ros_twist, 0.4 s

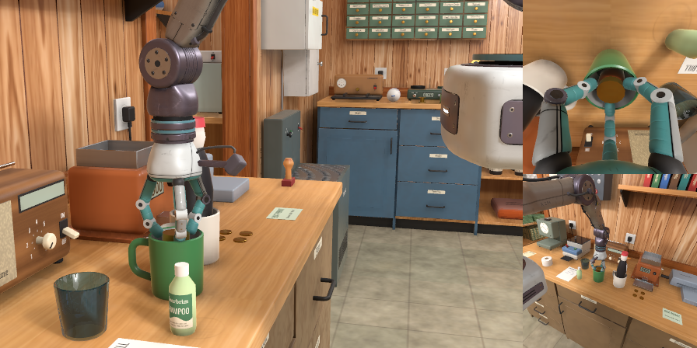R 490 -71 950, 0 0 -100, 49 87 0, 38, tips 0 -26 122, 23 13 122, -22 13 122. Camera 179 689 1194, 24 -95 -20, -97 -24 0

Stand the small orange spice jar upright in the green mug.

twist: {linear: {x: 0.001, y: 0.002, z: 0.019}, angular: {x: 0.00, y: 0.00, z: 0.08}}
gripper: {position: 0.053}
thumb: {thumb_x: 0.000, thumb_y: -0.007, thumb_z: 0.002}
index: {index_x: 0.006, index_y: 0.004, index_z: 0.001}
middle: {middle_x: -0.006, middle_y: 0.003, middle_z: 0.001}
